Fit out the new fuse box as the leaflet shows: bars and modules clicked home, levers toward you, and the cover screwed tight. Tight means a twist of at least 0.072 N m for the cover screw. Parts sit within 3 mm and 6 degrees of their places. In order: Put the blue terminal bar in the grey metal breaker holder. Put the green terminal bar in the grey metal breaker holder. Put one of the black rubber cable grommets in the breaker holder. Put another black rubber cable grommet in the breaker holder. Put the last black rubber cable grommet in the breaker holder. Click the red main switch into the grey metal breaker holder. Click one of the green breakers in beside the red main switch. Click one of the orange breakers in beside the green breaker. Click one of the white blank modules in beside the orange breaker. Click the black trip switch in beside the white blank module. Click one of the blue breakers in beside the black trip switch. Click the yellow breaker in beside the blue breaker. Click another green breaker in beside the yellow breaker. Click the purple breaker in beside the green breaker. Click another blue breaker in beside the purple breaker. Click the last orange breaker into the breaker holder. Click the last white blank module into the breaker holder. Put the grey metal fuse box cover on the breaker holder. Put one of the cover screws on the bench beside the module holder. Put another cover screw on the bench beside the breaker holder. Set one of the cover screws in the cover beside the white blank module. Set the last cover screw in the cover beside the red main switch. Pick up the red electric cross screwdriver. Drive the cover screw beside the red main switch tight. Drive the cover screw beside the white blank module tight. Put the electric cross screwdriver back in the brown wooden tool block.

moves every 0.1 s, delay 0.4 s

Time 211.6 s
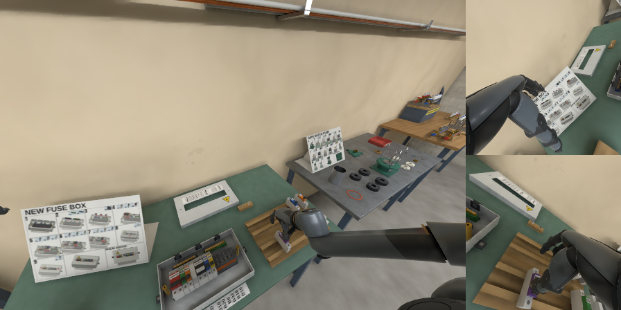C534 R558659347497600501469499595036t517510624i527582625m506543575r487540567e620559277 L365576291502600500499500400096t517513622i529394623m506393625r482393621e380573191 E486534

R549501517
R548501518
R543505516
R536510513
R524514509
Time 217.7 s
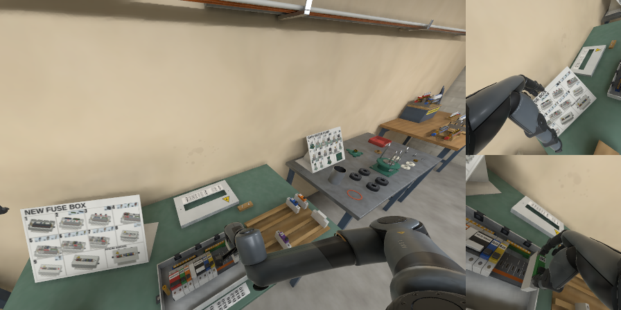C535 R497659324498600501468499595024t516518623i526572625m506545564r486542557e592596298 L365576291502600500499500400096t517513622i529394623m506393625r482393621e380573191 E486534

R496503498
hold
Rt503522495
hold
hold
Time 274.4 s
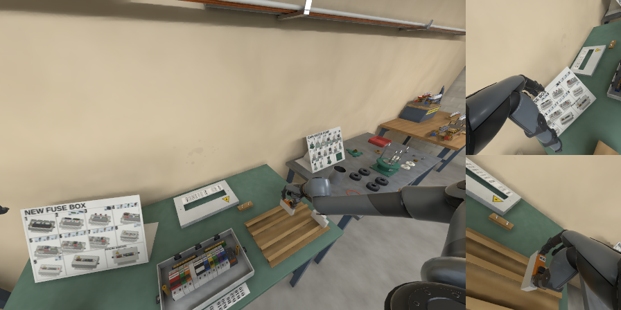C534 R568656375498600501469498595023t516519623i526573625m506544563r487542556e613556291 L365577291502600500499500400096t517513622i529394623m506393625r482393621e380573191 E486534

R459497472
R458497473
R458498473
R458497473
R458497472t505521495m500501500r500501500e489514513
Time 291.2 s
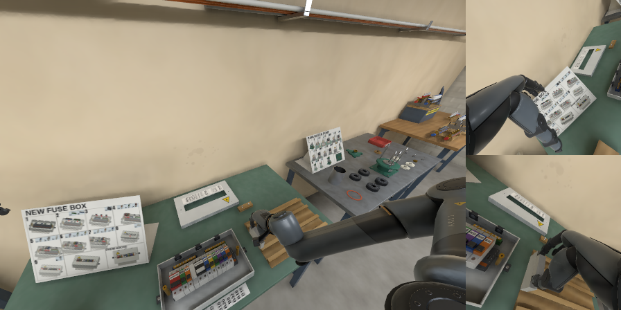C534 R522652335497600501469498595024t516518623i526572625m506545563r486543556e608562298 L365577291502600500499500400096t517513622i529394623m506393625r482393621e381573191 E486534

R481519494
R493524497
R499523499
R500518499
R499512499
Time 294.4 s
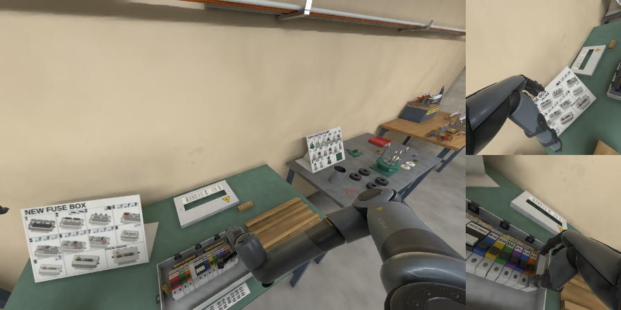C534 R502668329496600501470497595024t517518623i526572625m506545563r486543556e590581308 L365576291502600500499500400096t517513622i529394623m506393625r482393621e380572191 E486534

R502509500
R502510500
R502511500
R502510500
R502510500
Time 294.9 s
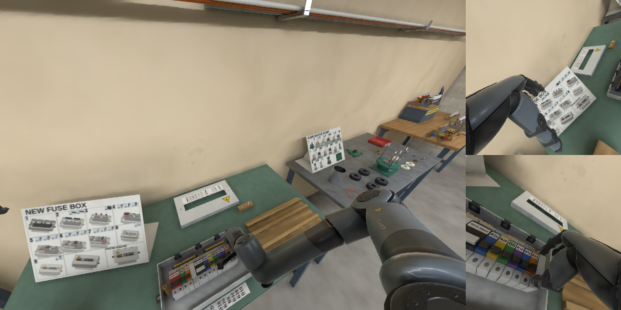C534 R501669329496600502470497595024t517517623i526572625m506545563r486543556e590582308 L365576291502600500499500400096t517513622i529394623m506393625r482393621e380573192 E486534

R502511500t502521496
R502513500
hold
R503514500
hold
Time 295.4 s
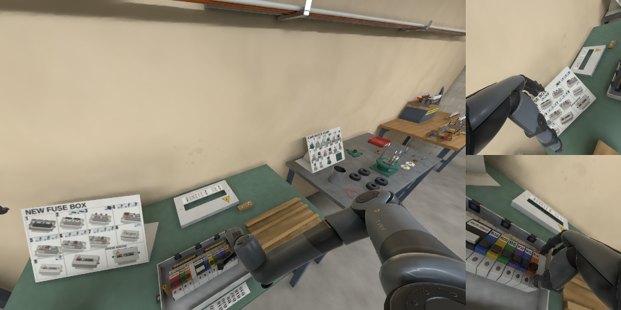C534 R501670329496600502470497595024t516517623i526572625m506545563r486543556e589582309 L365576291502600500499500400096t517513622i529394623m506393625r482393621e380573192 E486534

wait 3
R503511500t503517498i499484496
R503509500t502513498i499487497
R503507500t502511499i499490498
R503505500t502509500i500491499
R502502500t501508500i499493499
R502501500t501507500m500500501r500500501
R502501500t501506500i499493499
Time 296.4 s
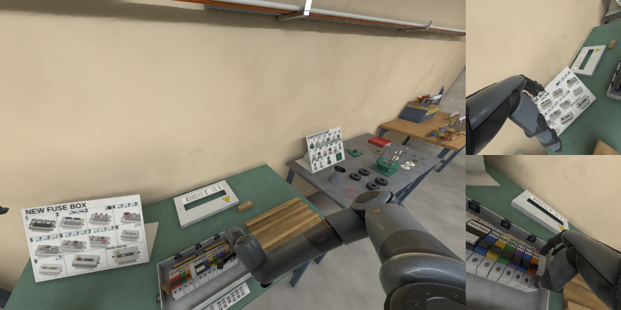C534 R501670329496600501470498595025t516517623i526571625m506545563r486543556e590582308 L365576291502600500499500400096t517513622i529394623m506393625r482393621e380573192 E486534

Ri499494499m500499502r500499502
Rt501505499m500499502
Rm500499502r500499502
R501500500i500494499m500500502
Rm500500502r500500502
R501499500
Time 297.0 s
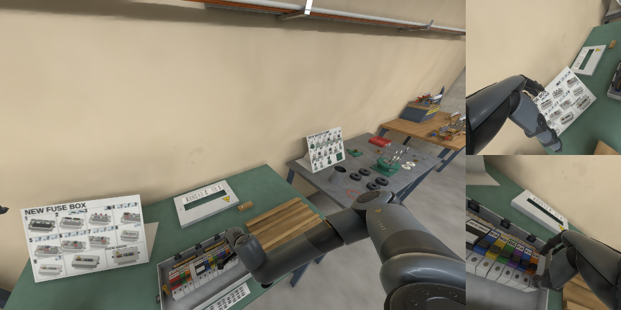C534 R502669329496600501470498595025t516516624i526573625m506544565r487542558e590582308 L365576291502600500499500400096t517513622i529394623m506393625r482393621e381572191 E486534

R501498499
Rt500504500i500495499m500500501
Re499496502
R501498500
R500498500
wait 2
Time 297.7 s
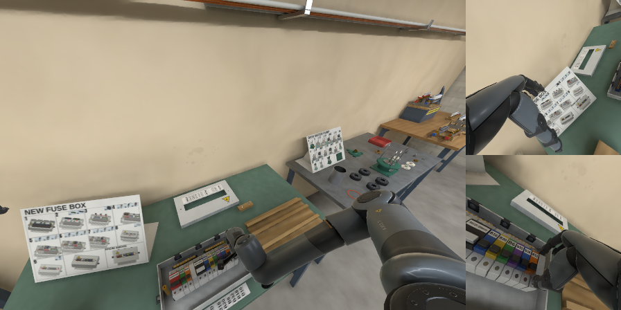C535 R502669328496600501470498595025t516517623i526573625m506544568r487542560e590581308 L365576291502600500499500400096t517513622i529394623m506393625r482393621e381572191 E486534

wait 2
R500499499m500500501r500499501
Rt500503500
R500498499
R500497499
R500497500
R500497500
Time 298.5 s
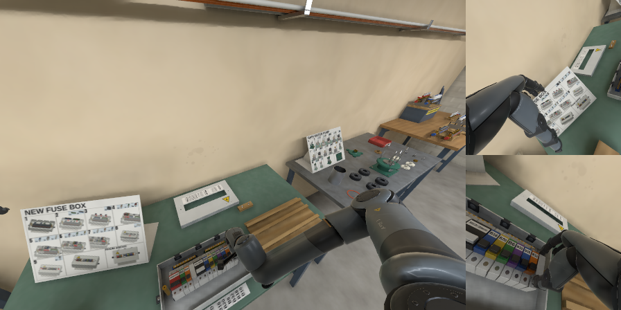C535 R502669328496600501470498595026t516517624i526573625m506544569r487541561e590581308 L365577291502600500499500400096t517513622i529394623m506393625r482393621e381573191 E486534

hold
hold
hold
Rt500502500i500497500
R500499499t500501500i500501500
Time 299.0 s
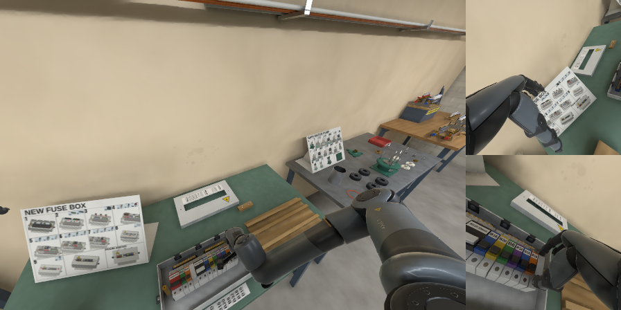C535 R502669328496600501470498595026t516516624i526573625m506544569r487541561e590581308 L365577291502600500499500400096t517513622i529394623m506393625r482393621e381573191 E486534

Rt500499500
Rt500498500i500502500
Rt500497500i500502500
Rt500497500i500503500
Rt501494500i501507500m500500502r500500502
Rt501497500m500500504r500500504
Rm500500504
Rm500500503r500500503
R500498500m500500502
R500495500
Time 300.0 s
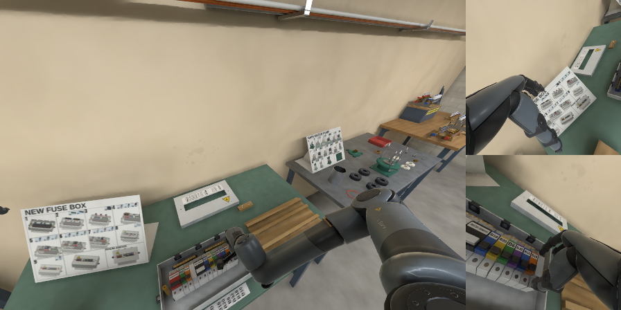C535 R502668328496600501470497595036t516510624i527581625m506544571r487541563e590581308 L365577291502600500499500400096t517513622i529394623m506393625r482393621e381573191 E486534

R500488501
R501479502
R503474506
R505472512e508479502
R504478512e506481502
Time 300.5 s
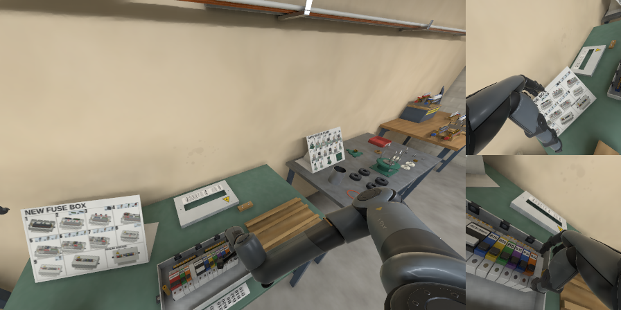C535 R502666328496600502470497595036t516510624i527582625m506544575r487541566e590580308 L365577291502600500499500400096t517513622i529394623m506393625r482393621e381573191 E486534

R502489506
hold
hold
hold
hold
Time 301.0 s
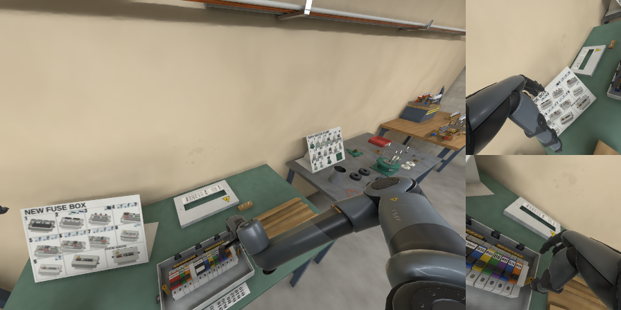C535 R503654333496600501470497595036t516510624i527582625m506544575r487541566e594571309 L365576291502600500499500400096t517513622i529394623m506393625r482393621e380572191 E486534

R502498510
R503495522500501500500
R505492533
R506490539500501500500
R507489544500502500500e497485505
R508489545e495485506
R507488544500501500500
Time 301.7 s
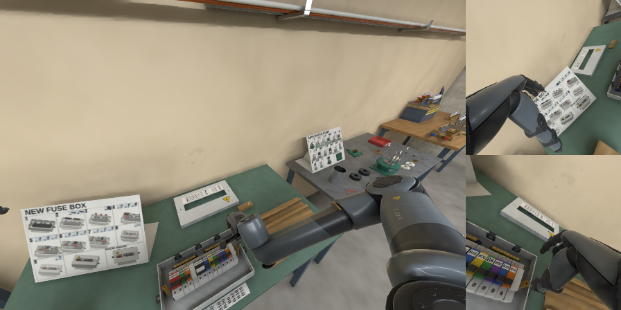C534 R504653339496600501471498596036t516510624i527582625m506544575r487541566e594569309 L365577291502600500499500400096t517513622i529394623m506393625r482393621e380573191 E486534

R506489543500501500500
R506489544500502500500
R506489545
R506489545500502500500e488492508
R506489544e485491509
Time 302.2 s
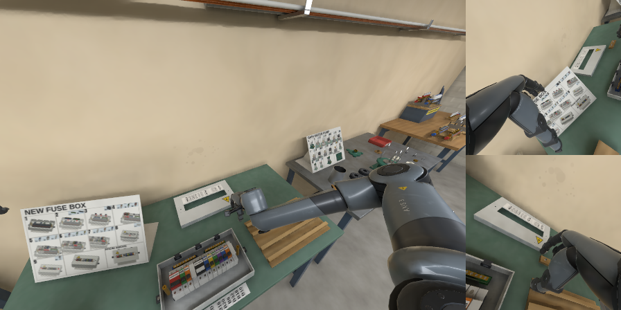C535 R508647362496600501473498596036t516510624i527582625m506544575r487541566e592562312 L365576291502600500499500400096t517513622i529394623m506393625r482393621e380572191 E486534

R507489544501501499500 Le500500500
R507490542501501499500
R506493535
R504491528501501500500
R503496514
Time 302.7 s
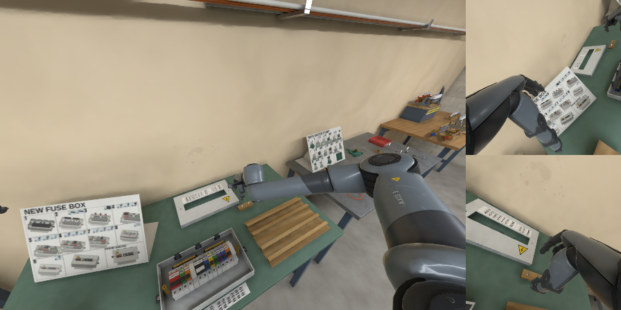C535 R511642386497600500476499597036t516510624i527582625m506544575r487541566e585560316 L365577291502600500499500400096t517513622i529394623m506393625r482393621e381573191 E486534

R501498504
hold
hold
hold
hold
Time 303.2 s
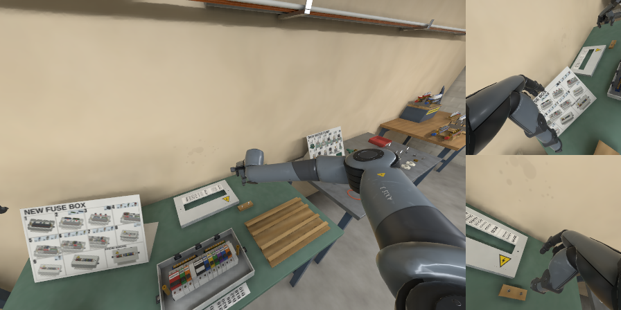C535 R513638400498600501477499597036t516510624i527582625m506544575r487541566e580559318 L365576291502600500499500400096t517513622i529394623m506393625r482393621e380572191 E486534

R501501500
R501501500
hold
hold
hold
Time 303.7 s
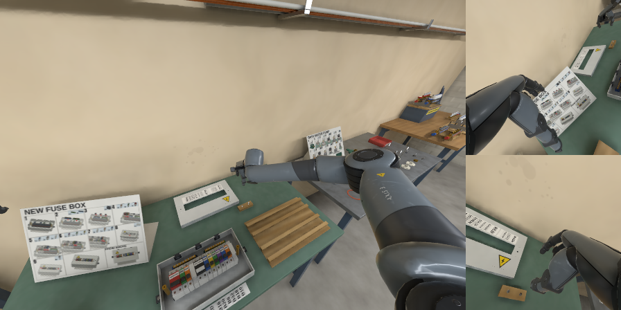C535 R513638400498600501477498597036t516510624i527582625m506544575r487541566e580559318 L365576291502600500499500400096t517513622i529394623m506393625r482393621e380572191 E486534

Rt500498500i500503500m500500504r500499501
Rt500491501i501511501m500504521r500498514
Rt500483500i502519500m500525542r500513541
Rt501480498i502518498m500549543r497543552
Rt501486497i501512497m500557527r495567538
Rm500534510r496549515
Rm500519500r498528500
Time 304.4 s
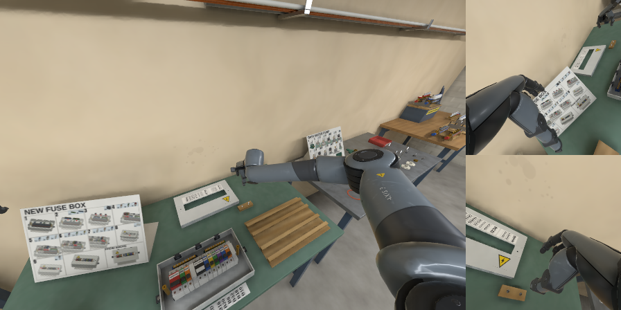C535 R513638400498600501477498597046t516505625i527590626m506544588r487538575e580559318 L365576291502600500499500400096t517513622i529394623m506393625r482393621e380572191 E486534

Rm500508499r499510498
hold
B500500502
B503500513
B506500531
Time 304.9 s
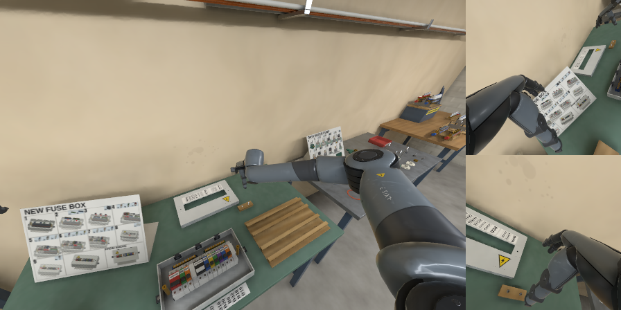C535 R513638400498600501477498597096t517488622i529606623m506603625r482603622e580559318 L365576291502600500499500400096t517513622i529394623m506393625r482393621e380572191 E486534

R497501500 L499500500 B510500550
L496501499 B512501561
R496500500 L496502499 B512501563
R498499500 B511501558
B509500546
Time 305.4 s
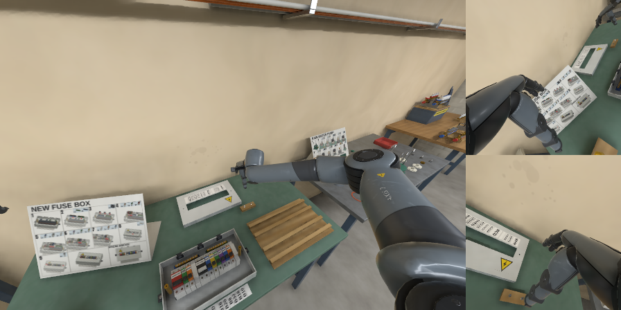C534 R513638400497600501477498597096t517487622i529606623m506607625r482607621e577559321 L365576291501600500499500400096t517513622i529394623m506393625r482393621e380572189 E486534

R503499499 B506500529
R504500500 L503498500 B503500511
R505500500 L503499502
hold
hold
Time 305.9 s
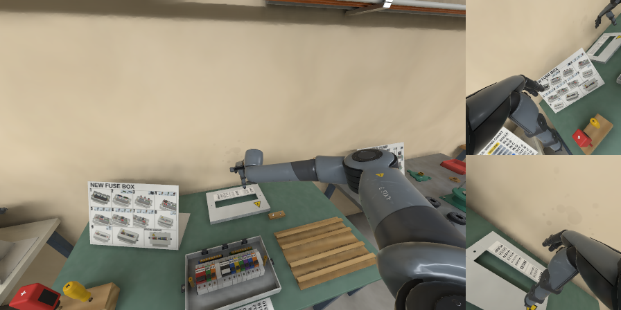C535 R513638400498600501477498597096t517487622i529606623m506607625r482607621e580559319 L365576291502600500499500400096t517513622i529394623m506393625r482393621e381573190 E486534

hold
L499500499
hold
hold
hold
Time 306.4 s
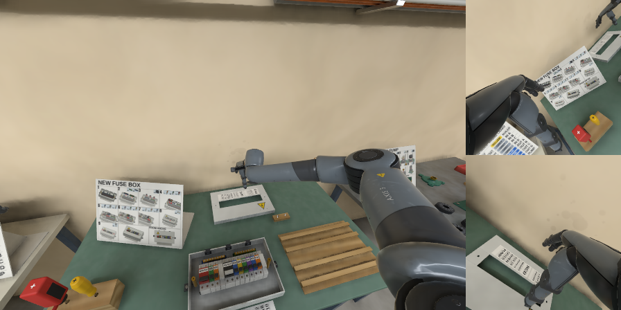C535 R513638400498600501477498597096t517487622i529606623m506607625r482607621e580559318 L365576291502600500499500400096t517513622i529394623m506393625r482393621e380572191 E486534

hold
R500503500e500503500 L500503500e500503500
R500509500e500510500 L500510500e500510500
R500517500e500517500 L500518500e500517500
R500524500e500522500 L500523500e501522499
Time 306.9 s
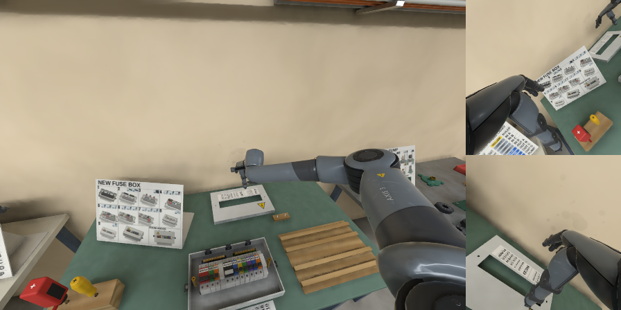C535 R513638400498600501477498597096t517487622i529606623m506607625r482607621e580559318 L365576291502600500499500400096t517513622i529394623m506393625r482393621e380572191 E486534

R500526500e499523500 L500525500e501523499
R500524500e499523500 L500524500e501522499
R501519500e500520500 L500520500e500519500
R501517500e500518500 L500517500e500518500
R500516500e500517500 L501516499e500517500
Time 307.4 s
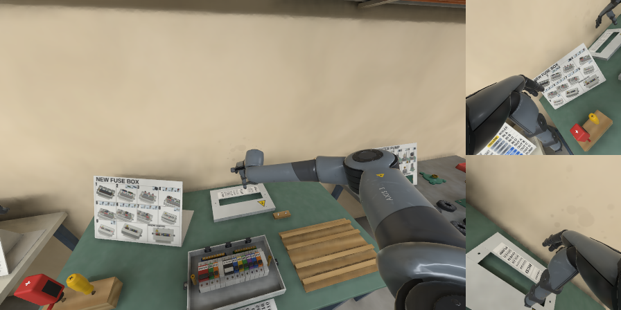C535 R513640400498600501477498597096t517487622i529606623m506607625r482607621e580561318 L365577291502600500499500400096t517513622i529394623m506393625r482393621e381574191 E486534

R500516500e500517500 L501516500e500517500
R500515500e500516500 L500516500e499516500
R500518500e500518500 L500518500e499518500
R500517500e501519500 L500517500e499520501
R500511500e501513500 L500510500e499514502
